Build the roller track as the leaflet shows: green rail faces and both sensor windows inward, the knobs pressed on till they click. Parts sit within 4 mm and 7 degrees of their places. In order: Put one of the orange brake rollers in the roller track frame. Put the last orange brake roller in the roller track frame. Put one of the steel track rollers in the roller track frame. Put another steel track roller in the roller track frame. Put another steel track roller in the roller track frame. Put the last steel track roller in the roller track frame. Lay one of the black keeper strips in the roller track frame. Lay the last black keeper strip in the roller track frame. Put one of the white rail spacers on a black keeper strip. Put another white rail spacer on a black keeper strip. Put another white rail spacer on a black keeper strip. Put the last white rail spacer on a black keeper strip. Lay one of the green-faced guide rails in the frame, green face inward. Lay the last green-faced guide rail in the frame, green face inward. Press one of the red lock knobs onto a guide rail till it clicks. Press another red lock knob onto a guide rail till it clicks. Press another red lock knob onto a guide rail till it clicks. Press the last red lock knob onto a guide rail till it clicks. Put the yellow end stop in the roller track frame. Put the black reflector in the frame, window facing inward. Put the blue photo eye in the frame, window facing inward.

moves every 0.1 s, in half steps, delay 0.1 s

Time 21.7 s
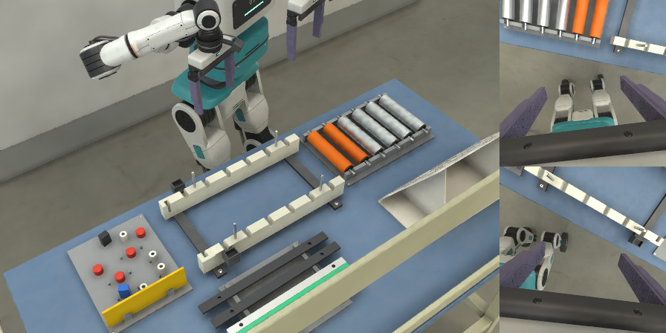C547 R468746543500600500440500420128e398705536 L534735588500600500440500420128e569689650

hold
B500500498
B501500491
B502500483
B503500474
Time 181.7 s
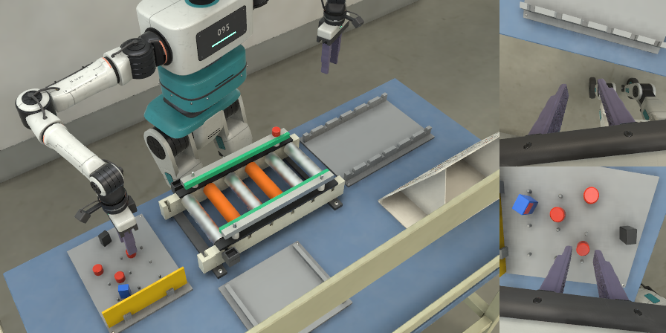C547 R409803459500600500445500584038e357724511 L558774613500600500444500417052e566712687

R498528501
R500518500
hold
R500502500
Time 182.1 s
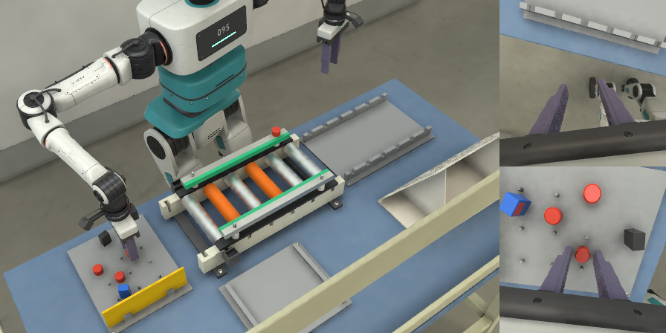C547 R409808459500600500446500584038e358724511 L558774613500600500444500417052e566712687

R500500500500500500478
hold
hold
hold
hold
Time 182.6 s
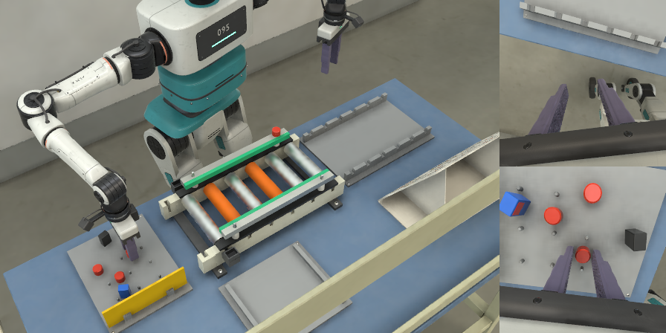C547 R409808459500600500446500584025e358724511 L558774613500600500444500417052e566712687

hold
R500498500
R500480500
R500458500
R500442500
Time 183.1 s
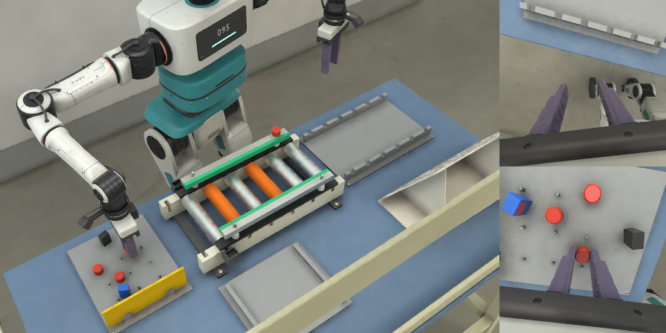C547 R409804459500600500445500584025e357724512 L558774613500600500444500417052e566712687

R500434500
R500444500
R500460500
R500478500
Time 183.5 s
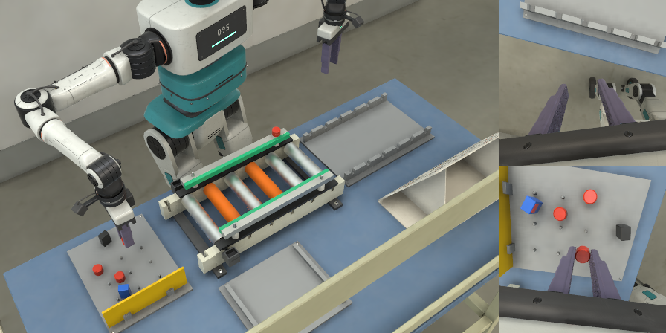C547 R409791459500600500446500584025e357723512 L558774613500600500444500417052e566712687

hold
hold
hold
hold
R532496509
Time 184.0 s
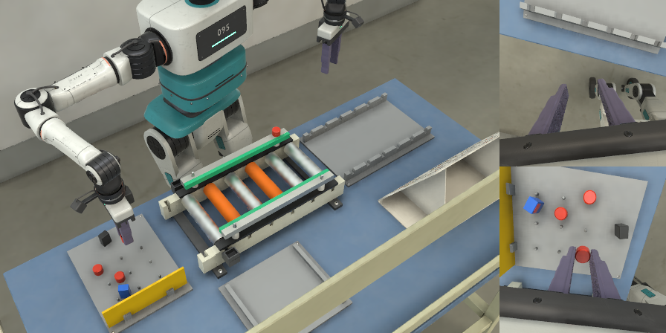C547 R409791459500600500446500584025e357723512 L558774613500600500444500417052e566712687

R564490519
R584486525
R596486528
R598486530
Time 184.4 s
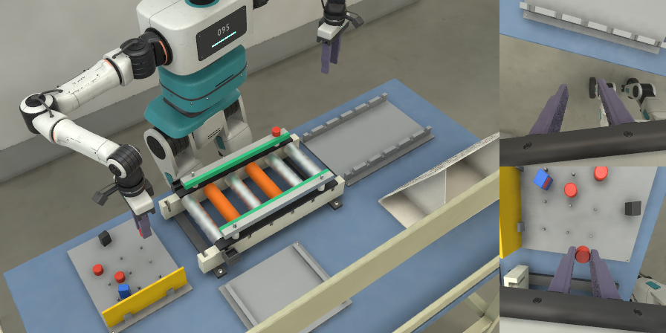C547 R426788464499600500446500584025e364724505 L558774613500600500444500417052e566712687

R598484530e556492457 Le499500498
R598484530e562488457
R600484529e567488459
R599486532
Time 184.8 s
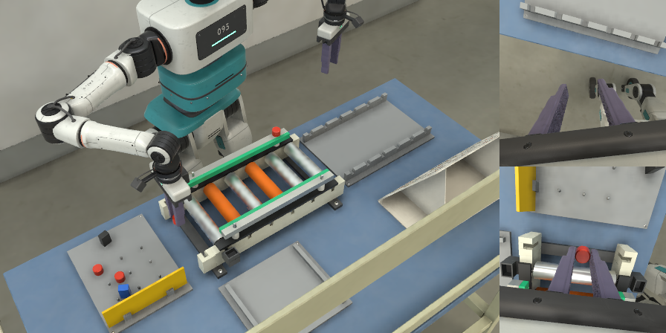C547 R448785470499600500446500584025e378722495 L558774613500600500444500417052e566712687

R600484529
R600484529
R598486530
R598484530
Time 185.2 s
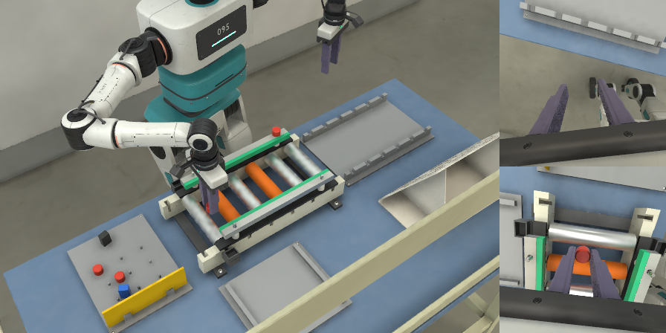C547 R468782476499600500446499584025e392721489 L558774613500600500444500417052e566712687

R600484529
R600484529e591484492
R598484530e589480499
R598484528
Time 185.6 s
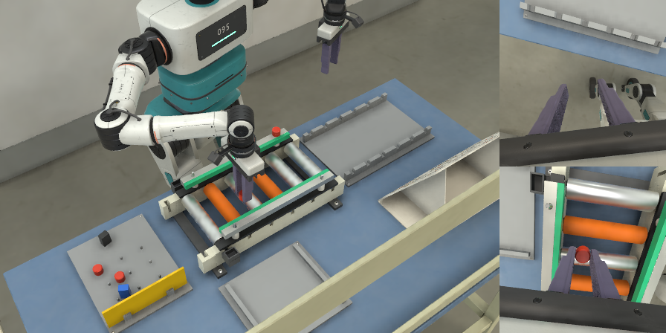C547 R492778484499600500446499584025e418717486 L558774613500600500444500417052e566712687

R600486529
R600486529
R598486530
R598486530
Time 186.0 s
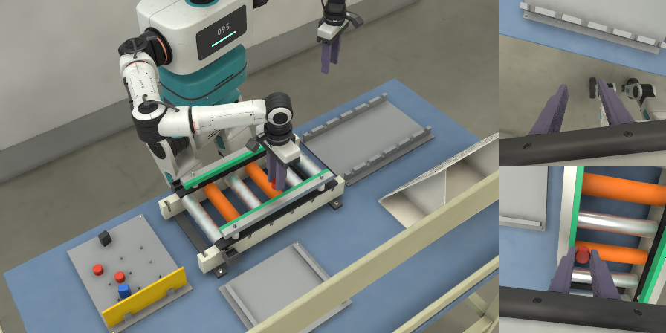C547 R514774490499600501446499584025e440715491 L558774613500600500444500417052e566712687

R600488529
R598492528
R591496526
R568506520
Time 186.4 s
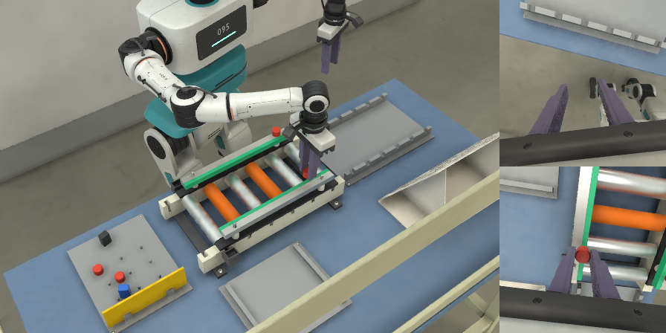C547 R536773497499600501446499584025e462714502 L558774613500600500444500417052e566712687

R541514511
R517512501
R506504498
hold
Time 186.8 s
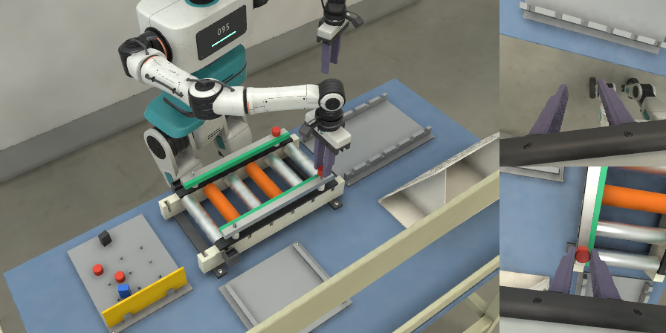C547 R541775498500600500446500584025e467715507 L558774613500600500444500417052e566712687

R500500500
hold
R500506500
R498512501
R498514501
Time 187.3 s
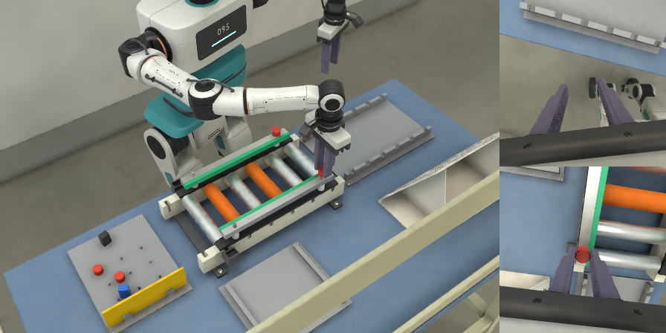C547 R541775499500600500446500584025e467715506 L558774613500600500444500417052e566712687

R500514500
R500514500
R500516500
R500514500
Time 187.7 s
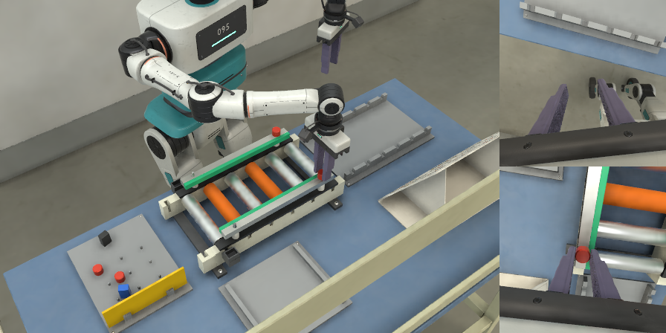C547 R541779499500600500446500584025e467717506 L558774613500600500444500417052e566712687

R500512500
R500512500
R500516500
hold
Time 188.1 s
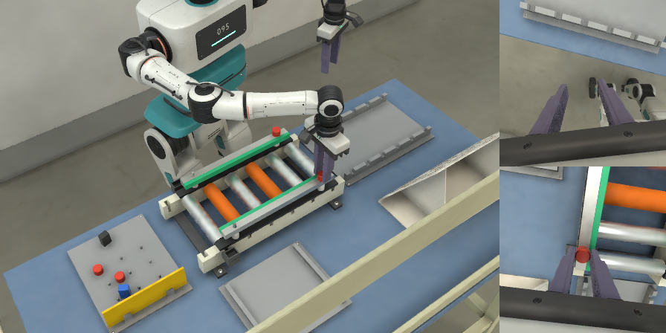C547 R541780499500600500446500584025e467717506 L558774613500600500444500417052e566712687

hold
R500508500
R500502500
R500500500
R500496500
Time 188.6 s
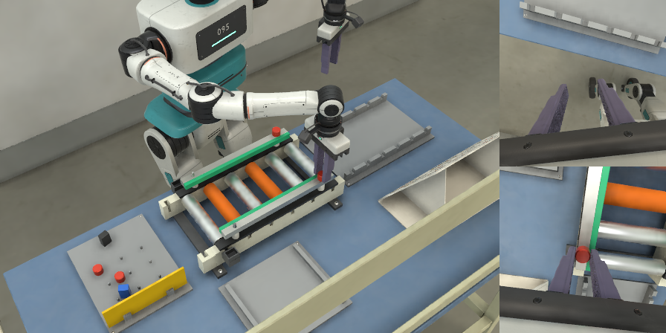C547 R541780499500600500446500584025e467717506 L558774613500600500444500417052e566713687

hold
hold
R500496500500500500514
R500496500500500500513
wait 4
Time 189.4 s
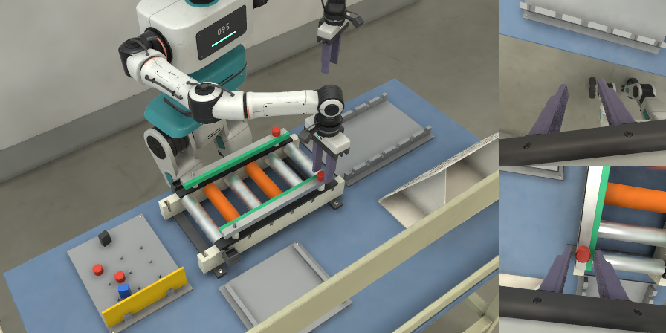C547 R541779498500600500446500584039e467717506 L558774613500600500444500417052e566712687

R498488501
R496464499
R479454492
R450466479
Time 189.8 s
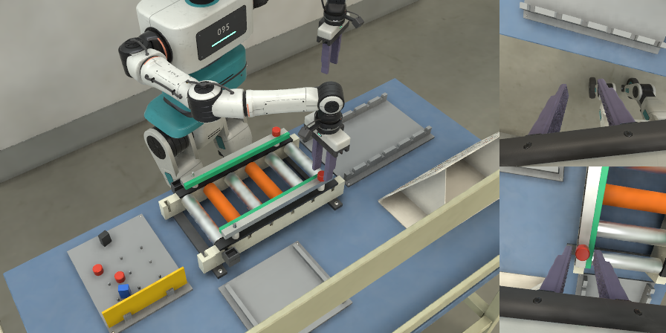C547 R540774498500600500445500584038e465714505 L558774613500600500444500417052e566712687

R423484466
R409496460
R405504459
R403508460
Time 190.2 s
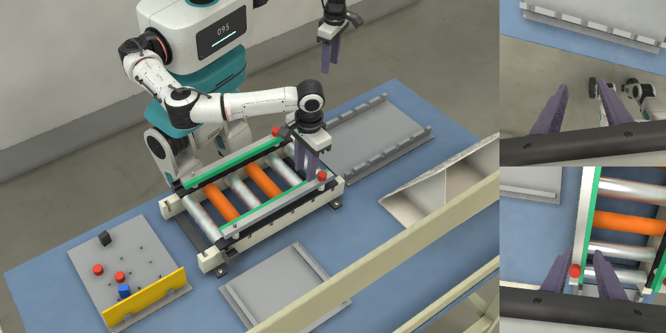C547 R523771491501600499446501584038e446713493 L558774613500600500444500417052e566712687

R402512458
R402512458
R402512458
R403512460
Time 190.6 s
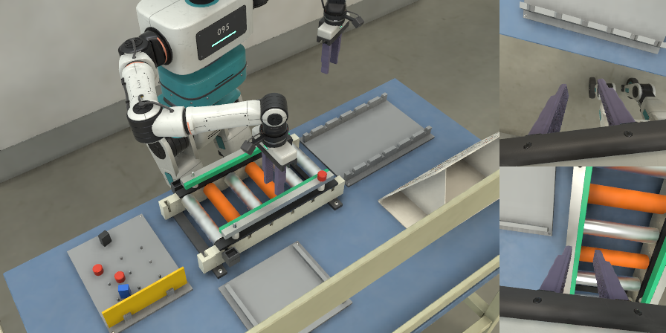C547 R502773481501600499446501584038e424716487 L558774613500600500444500417052e566712687

R403512460e409506495
R403512460e411506501
R405510459e417504508
R404512457
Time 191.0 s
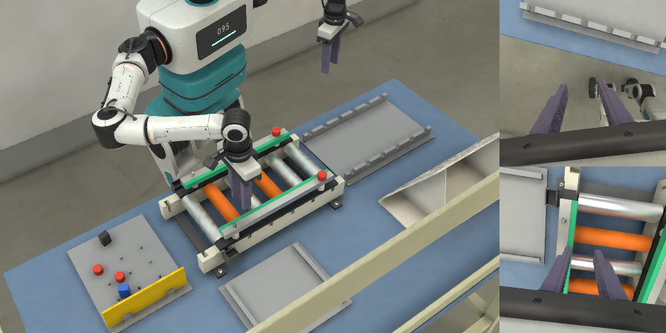C547 R480776472501600500446501584038e404717487 L558774613500600500444500417052e566713687

R404510457
R403510460
R403512460
R405512459
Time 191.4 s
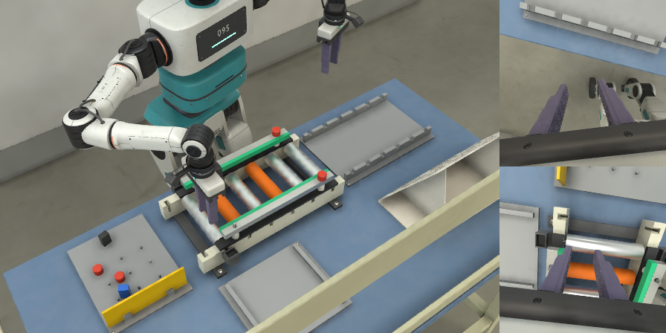C547 R459778463500600500445500584038e387720491 L558774613500600500444500417052e566713687

R405512459
R402512458
R402514458
R405518459e456500527
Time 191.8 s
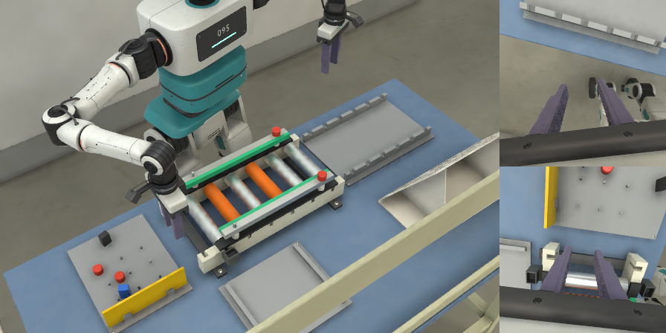C547 R437781454500600500445500584038e375723497 L558774613500600500444500417052e566713687

R407522460
R407528460
R410536462
R417544464
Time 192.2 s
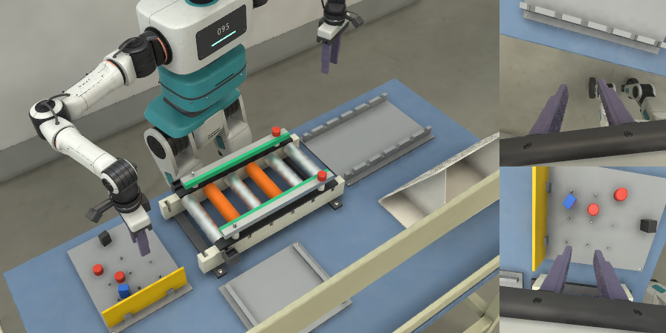C547 R417786445500600500445500584038e367723502 L558774613500600500444500417052e566712687

R435548471
R462546484
R484532494
R495514497
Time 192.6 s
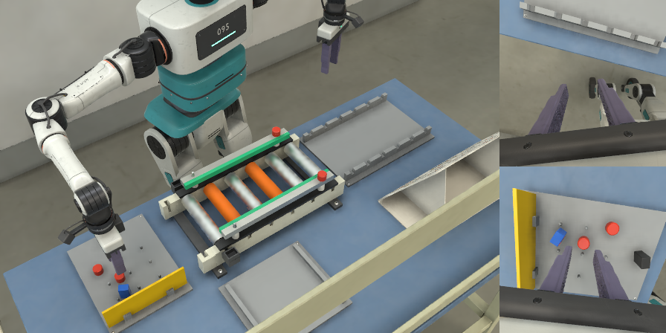C547 R405795440500600500445500584038e366724504 L558774613500600500444500417052e566712687

hold
hold
hold
hold
hold
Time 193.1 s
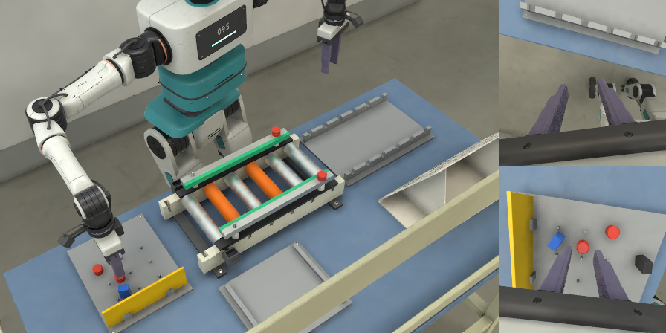C547 R405797439500600500446500584038e366724504 L558774613500600500444500417052e566712687

R502500499
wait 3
R500520500
R498538501
R498542501
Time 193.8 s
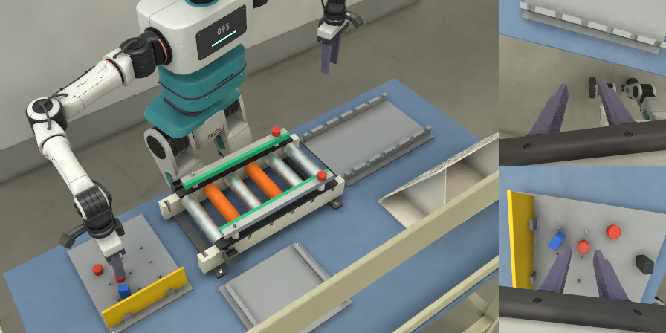C547 R405799439500600500446500584038e366724503 L558774613500600500444500417052e566712687

R500538500
R500528500
R500518500
R500510500
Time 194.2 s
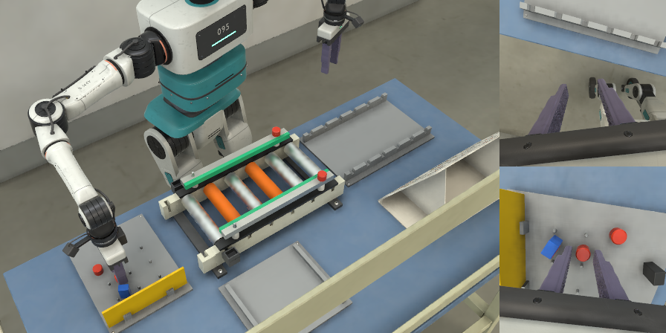C547 R404807439500600500446500584038e367725503 L558774613500600500444500417052e566712687

hold
hold
R500500500500500500478
hold
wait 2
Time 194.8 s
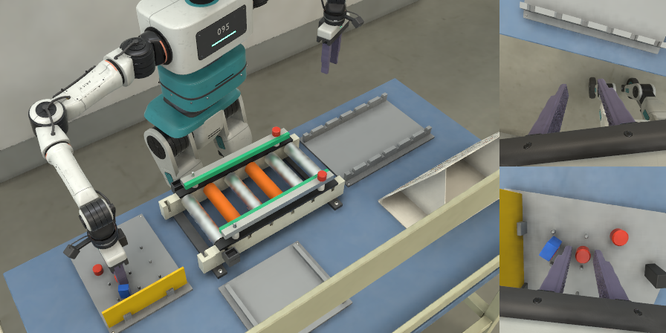C547 R404808439500600500446500584038e367725503 L558774613500600500444500417052e566712687

hold
hold
R500496500
R500478500
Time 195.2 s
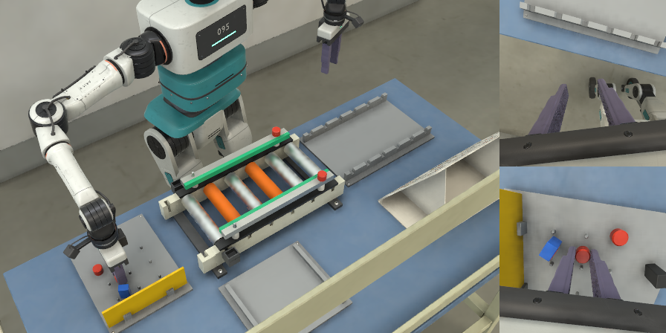C547 R404808439500600500446500584025e367725503 L558774613500600500444500417052e566712687

R500458500
R501442502
R501434502
R500444500
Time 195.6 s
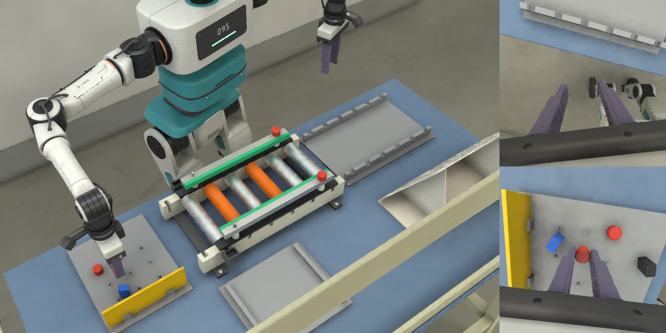C547 R405796439500600500446500584025e365724504 L558774613500600500444500417052e566712687

R500460500
R500480500
R500494500
hold
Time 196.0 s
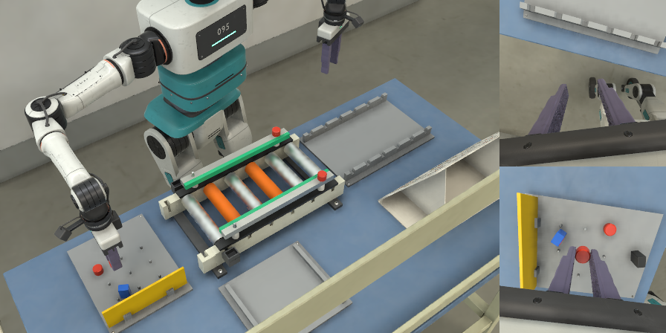C547 R404791439500600500446500584025e365724504 L558774613500600500444500417052e566712687

hold
R520492525
R541482555
R552476572
R559474581
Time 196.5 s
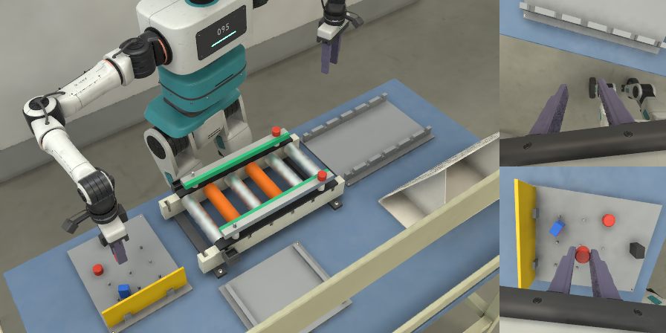C547 R409789445500600499446500584025e364723505 L558774613500600500444500417052e566712687

R562474584
R560474585
R561474586
R563474586
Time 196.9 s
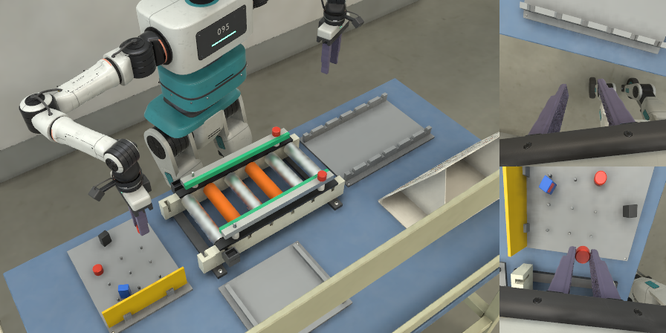C547 R423782466500600499446501584025e362723507 L558774613500600500444500417052e566712687

R564474583
R562474584
R563472586
R562472584
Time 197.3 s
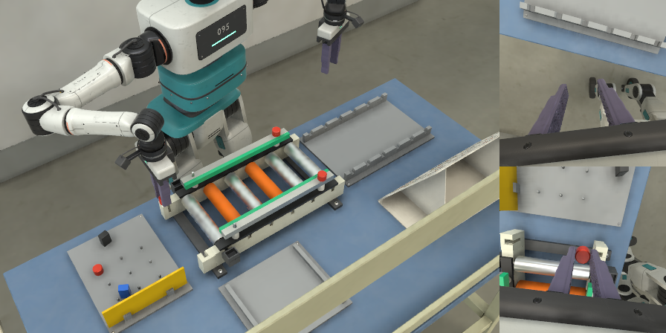C547 R437776484500600499446501584025e367722503 L558774613500600500444500417052e566712687

R562478582e548484465 Le498500501
R558484577
R542498557
R524516533
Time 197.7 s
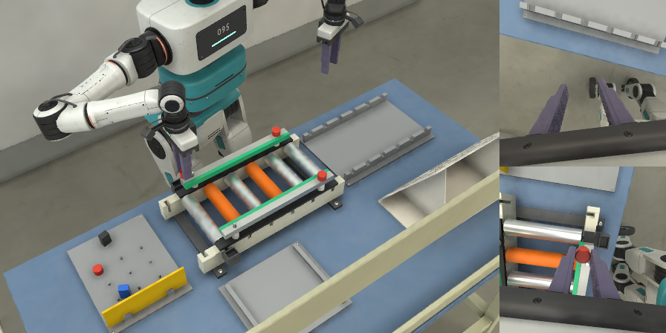C547 R450772501499600499445500584025e377720496 L558774613500600500444500417052e566712687

R510516514
hold
hold
hold
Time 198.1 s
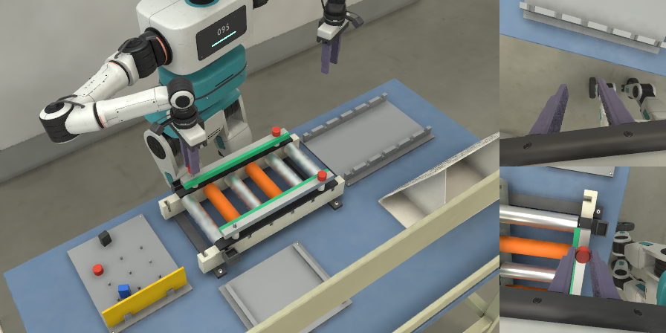C547 R452775504500600500446500584025e378720495 L558774613500600500444500417052e566712687

R500506500
R499510498
R499514498
R500514500
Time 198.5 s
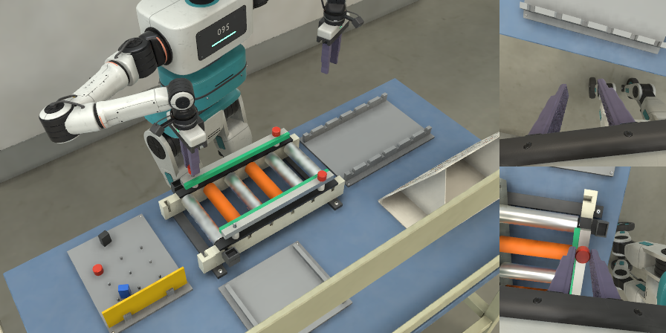C547 R452776504500600500446500584025e378720495 L558774613500600500444500417052e566712687

R500514500
R500516500
R500516500
R500512500
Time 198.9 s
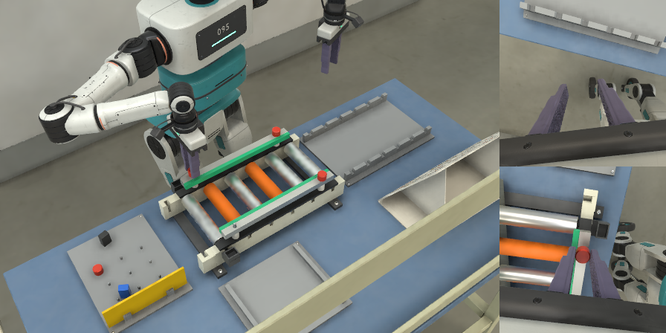C547 R451779504500600500446500584025e377721496 L558774613500600500444500417052e566712687

R502512499
R501514498
hold
hold
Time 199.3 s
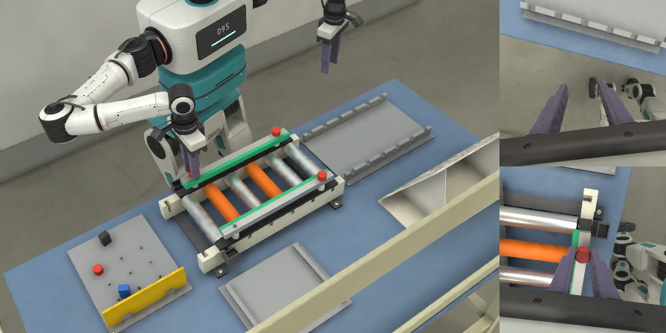C547 R451780504500600500446500584025e377721496 L558774613500600500444500417052e566712687

hold
R501508498
R501502498
R501498498
R501496498
hold
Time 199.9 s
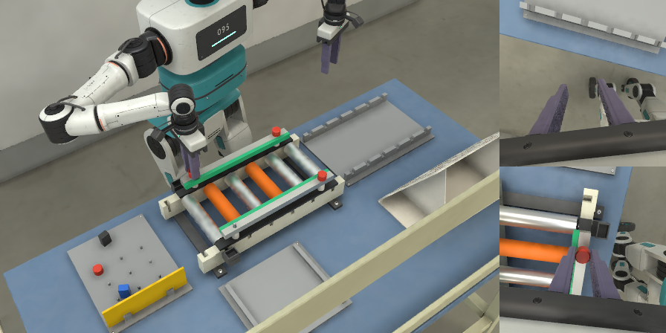C547 R451780504500600500446500584025e377721496 L558774613500600500444500417052e566712687

hold
R501496498500500500515
R501496498500500500513
hold
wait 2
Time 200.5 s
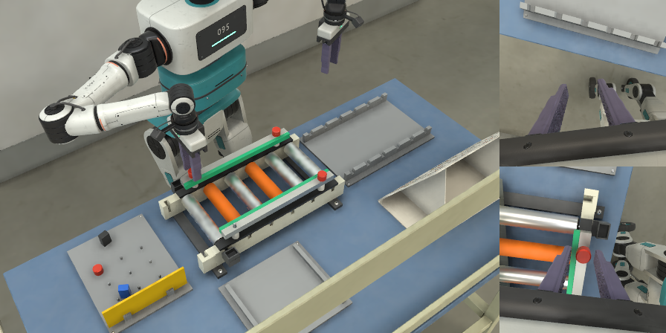C547 R451779504500600500446500584038e377721496 L558774613500600500444500417052e566712687

hold
R498486501
R498462501
R486458487
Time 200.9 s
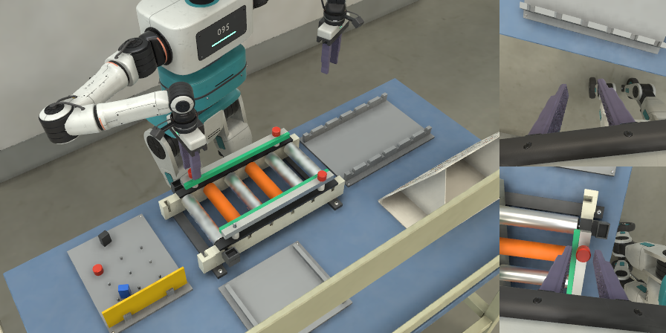C547 R451775504500600500446500584038e378720496 L558774613500600500444500417052e566712687

R463476465
R440498445
R428516433
R425528430
